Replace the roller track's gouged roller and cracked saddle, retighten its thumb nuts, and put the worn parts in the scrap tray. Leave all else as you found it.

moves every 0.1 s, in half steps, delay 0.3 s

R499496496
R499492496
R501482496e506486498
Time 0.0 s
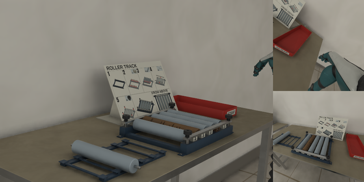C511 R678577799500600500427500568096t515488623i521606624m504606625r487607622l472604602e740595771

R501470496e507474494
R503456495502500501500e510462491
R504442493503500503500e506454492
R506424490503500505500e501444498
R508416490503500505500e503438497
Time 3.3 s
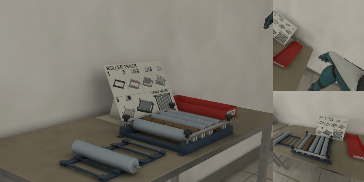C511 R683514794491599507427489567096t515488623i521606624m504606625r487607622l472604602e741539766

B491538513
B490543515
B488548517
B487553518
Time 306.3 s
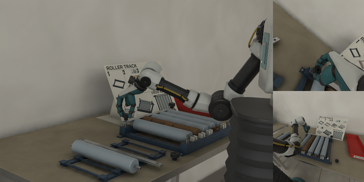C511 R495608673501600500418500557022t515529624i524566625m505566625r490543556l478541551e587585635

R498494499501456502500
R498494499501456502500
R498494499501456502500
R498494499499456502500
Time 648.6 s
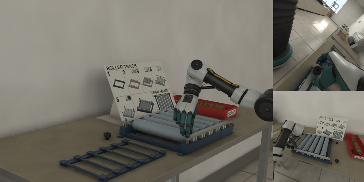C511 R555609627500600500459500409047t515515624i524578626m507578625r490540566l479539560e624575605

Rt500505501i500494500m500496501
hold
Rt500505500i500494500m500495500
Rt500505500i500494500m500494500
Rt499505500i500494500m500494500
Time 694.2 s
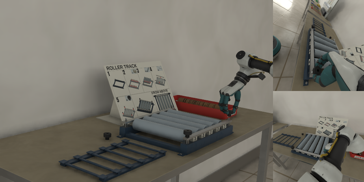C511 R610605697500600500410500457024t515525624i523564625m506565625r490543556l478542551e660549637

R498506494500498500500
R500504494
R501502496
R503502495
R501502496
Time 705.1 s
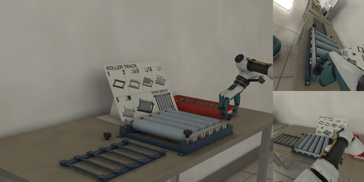C511 R610609697500600500410499456027t515526625i524567626m506569626r490540566l479539559e657550637

Rt502526490i497484494m500487494r500500497
Rr500500497l501501498
Ri497485495m500487495r500500497l500500498
Rr500500497l500500498
R503494495502506499500l500500498
R503494495502516499500r500501497l500501498
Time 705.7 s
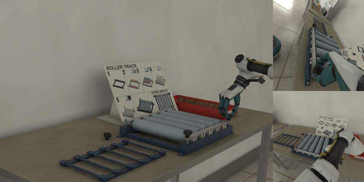C511 R610609697499600500410499456023t515527624i524565625m506566625r490540561l479540556e657550637

R503494497502532499500t503528489i498484494m500486494l500501498
R503494497500548500500l500501498
R503494497500560500500t504532487i497482493m500484493r499501499
R503494497500566500500t505535485i496480493m499482492l500501499
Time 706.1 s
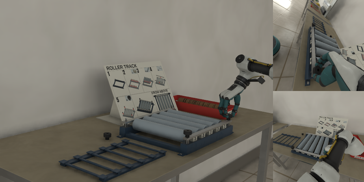C511 R610609697500600500408500460023t515527624i524565625m506566625r490540558l479540553e660551636

R503494497500570500500t506537483i496479492m499481491r499502499
R503494497500570500500
R503494497500568500500
R503494495502566499500
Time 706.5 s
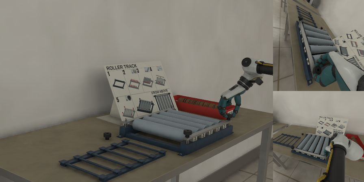C511 R610609697500600500400500494022t514528624i525564625m506566625r490542556l478541551e678549635

R503494495502564499500
R501494496502564499500
R501494498500564500500
R503494497500566500500
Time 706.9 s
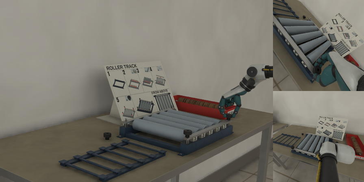C511 R610609697500600500407501538021t514529623i526564625m507567625r490543556l478542551e689542635

R503494497500568500500
R503494497502568499500t508535484m499480491
R503494497502568499500
R503494497502570499500
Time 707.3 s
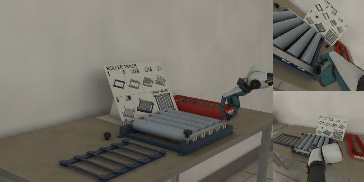C511 R610609697500600499430500572021t514529623i527564625m507567625r490543556l478542551e692545633

R503494495499570498500
R503494495499568498500
R503496495499568498500i494478491
R503496495499568498500
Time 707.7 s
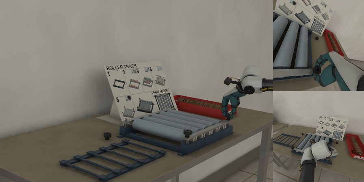C511 R610609697499600500468500595021t516528624i527564625m508566625r490543556l478542551e686559627

R503494495499568498500
R503494495499570498500
R503496495499570498500
R503496495500568500500
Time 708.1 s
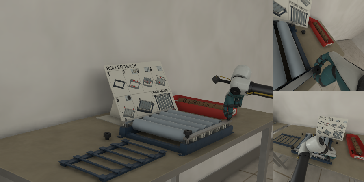C511 R610609697500600500511500599021t516528624i527564625m508566625r490543556l478542551e671571622

R503494495500568500500
R503494495499568498500
R501494496499568498500
R501494496499568498500
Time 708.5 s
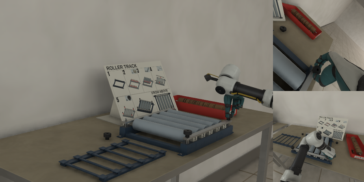C511 R610609697499600500553500585021t517528624i527564625m508565625r490543556l478542551e654574619

R503494495500564500500t504534485i494480492m498484493
R503494497500552500500t503526490i494484494m498488495
R503494497500538500500t503528489i494483494m498487495
R503494495500522500500t503532487i495481493m499486494
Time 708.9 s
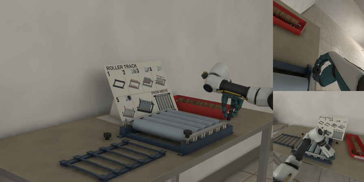C511 R610609697500600500585500553021t517528624i527564625m508565625r490543556l478542551e638570619

Rt503536484i497479492m500485493
Rt503538482i497478491m500484492
Rt502538483
Rt501536484i496479492m499485493
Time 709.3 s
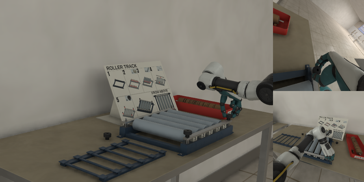C511 R610609697500600500596500528022t518527624i523565625m506564625r490543556l478542551e630563621

Rt500518494i498490497m500493497
Rt500499500i501500500m501500500
Rt500498500i500502500m501502500
Rt500496500i500504500m500504500
Rt499490500i500512500m500512500r500498502l500499502
Rt497489500i499512500m500513500r500499504l501498503
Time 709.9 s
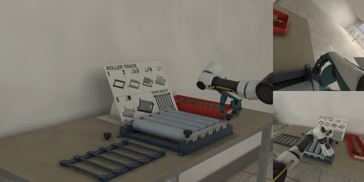C511 R610609697500600500596500527024t519526624i525565626m506565625r490543556l478542551e629563621

Rt497493500i499508500m500508500r501497505l501498506
Rt497499500r500499506l500499503
Rr500500504
Rr500501503l500500502
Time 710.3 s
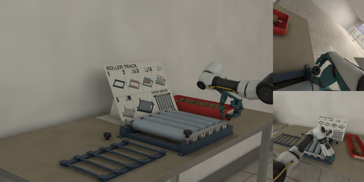C511 R610608697500600500596500527044t518517624i525576626m507575625r490541558l478541553e630563621

R501496498500490500500r500500502
R501496498500476500500r500500502
R503496497500454500500l500500502
R503496497500434500500r500500501
